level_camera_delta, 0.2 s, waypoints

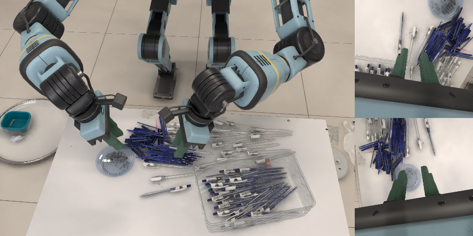R -159 717 528, 37 93 6, 14 1 -99, 28. L -13 752 525, -37 93 -5, -14 0 99, 24. Camera 893, -2 77 64, 100 2 0

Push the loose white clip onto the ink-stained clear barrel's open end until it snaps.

R500500500500500499499 L500495502501500498500
